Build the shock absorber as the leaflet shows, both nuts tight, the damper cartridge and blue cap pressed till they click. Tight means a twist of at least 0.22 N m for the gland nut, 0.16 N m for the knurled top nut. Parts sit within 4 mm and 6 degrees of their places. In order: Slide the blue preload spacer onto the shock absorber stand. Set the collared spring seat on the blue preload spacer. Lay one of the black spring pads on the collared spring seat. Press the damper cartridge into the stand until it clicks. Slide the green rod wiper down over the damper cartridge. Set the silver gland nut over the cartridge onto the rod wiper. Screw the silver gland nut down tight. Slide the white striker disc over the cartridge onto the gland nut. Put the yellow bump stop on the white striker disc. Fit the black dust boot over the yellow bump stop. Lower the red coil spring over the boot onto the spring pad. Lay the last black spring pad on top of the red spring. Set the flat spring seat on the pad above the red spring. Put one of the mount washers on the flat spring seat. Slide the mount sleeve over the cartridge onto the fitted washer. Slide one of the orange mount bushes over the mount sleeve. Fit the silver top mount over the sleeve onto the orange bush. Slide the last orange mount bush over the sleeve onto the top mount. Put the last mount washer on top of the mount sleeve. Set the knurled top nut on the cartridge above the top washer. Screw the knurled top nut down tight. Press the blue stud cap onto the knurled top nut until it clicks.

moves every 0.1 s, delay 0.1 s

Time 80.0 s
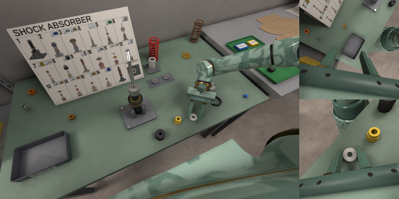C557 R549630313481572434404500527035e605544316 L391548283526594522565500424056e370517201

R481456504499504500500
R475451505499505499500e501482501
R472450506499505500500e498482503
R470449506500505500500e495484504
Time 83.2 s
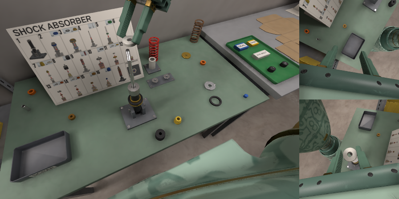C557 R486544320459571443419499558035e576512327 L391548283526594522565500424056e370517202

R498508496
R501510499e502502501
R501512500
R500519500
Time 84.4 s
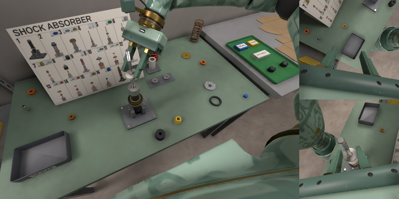C557 R485570319458570442419498558035e577524329 L391548283526594522565500424056e370517201

R500531499
R501526499
R501517499
R500509499
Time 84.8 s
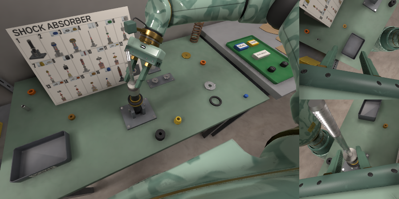C557 R485581318458570442419498558035e576529330 L391548283526594522565500424056e370517201

hold
hold
R501500499500500500517
hold
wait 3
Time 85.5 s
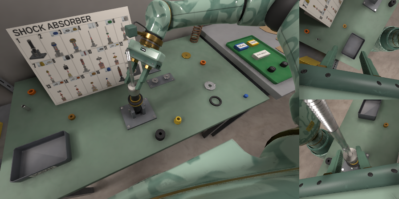C557 R485583318458570442419498558035e576530330 L391548283526594522565500424056e370517202

hold
hold
hold
R501498501
R505492505500499499500
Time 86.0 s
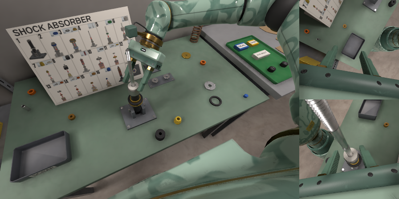C557 R485583318458570442418499558052e576530330 L391548283526594522565500424056e370517202

R513487510499497499500
R528490513500495499500
R542498511500493499500e523494492
R548514501500492500500e528501490
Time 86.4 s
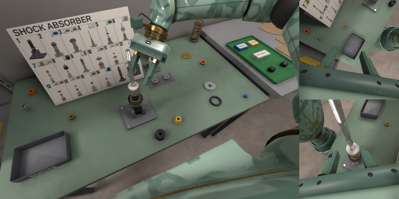C557 R492579322461570441416500555052e580528329 L391548283526594522565500424056e370517202

R547530491500492500500e527509490
R542539485500492499500
R538543482501491499504
R535544480501491499500
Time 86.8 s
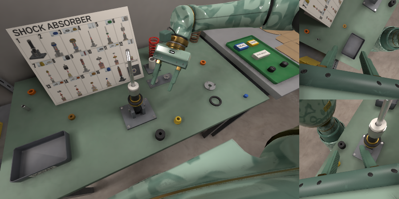C557 R511590320468571437410500545052e591531325 L391548283526594522565500424056e370517201

R534545479500492500500
R531546480500492500500
R526544483501493499500
R518536488501494499500e499510500
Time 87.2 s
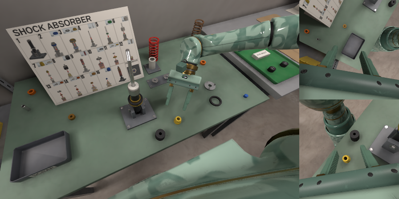C557 R526610312477571434406500533056e597539321 L391548283526594522565500424056e370517202

R510525493501496500500e495506502
R504513497e497504501
hold
hold
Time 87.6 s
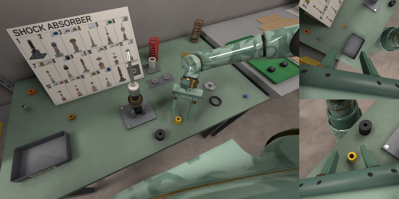C557 R531622308481572433404500527056e597542321 L391548283526594522565500424056e370517202

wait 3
R500499500
hold
hold
R499507500
R498515500500500500497
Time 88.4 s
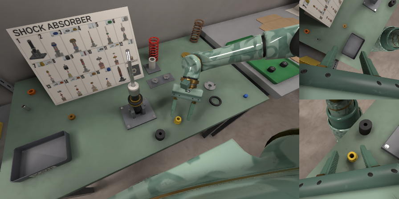C557 R531622309481572433404500527056e597542321 L391548283526594522565500424056e370517202

R498518500
R499517500500500500497
R500516500
R500514499500500500497
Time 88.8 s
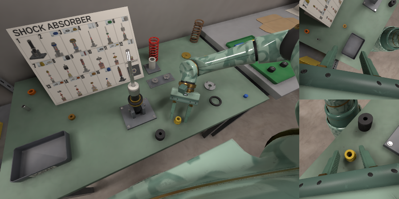C557 R530629309481572433404500527050e594546322 L391548283526594522565500424056e370517202

R500508500
R500502500501500500497
hold
R500499500500500500497
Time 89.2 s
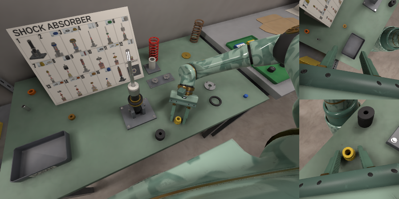C557 R530633309481572433404500527044e592549323 L391548283526594522565500424056e370517202

hold
R500500500500500500497
hold
R500499499500500500497
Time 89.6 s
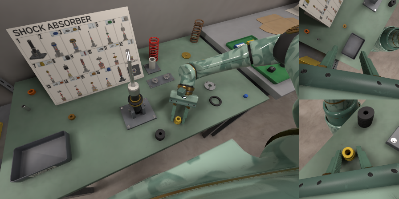C557 R530633309481572433404500527038e592549323 L391548283526594522565500424056e370517202

hold
R501499500500500500497
R501500500
R500500500500500500497
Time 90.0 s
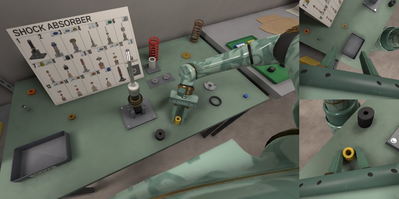C557 R530633309481572433404500527032e592548323 L391548283526594522565500424056e370517202

hold
hold
hold
R499489500
R497476501500501500497
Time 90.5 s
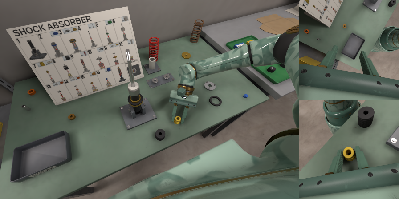C557 R530633309481572433404500527030e592549323 L391548283526594522565500424056e370517202

R492463503500504500500
R486452506500505500500
R482446509500505500500e504476500
R479445510500506500500e499476502
